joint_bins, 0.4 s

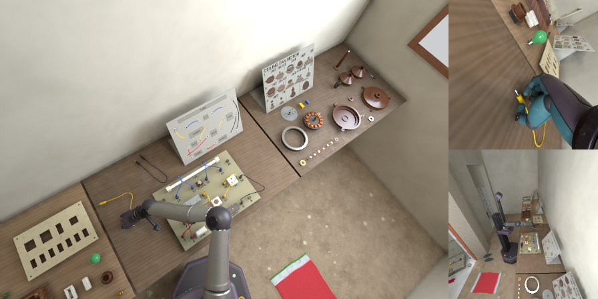R joints 18 69 57 89 -24 29 -90, 545 282 6, 31 11 -94, -34 94 0, 10, tips 18 30 106, 17 65 108, 6 43 74, -10 41 66, -21 39 59. Torso joints 643. Base. Camera 276 1 1323, 35 -21 -91, -31 -95 9

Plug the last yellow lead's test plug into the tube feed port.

107 138 123 78 145 199 145 27 128 128 128 128 128 128 128 128 128 128 128 128 128 128 128 128 128 128 128
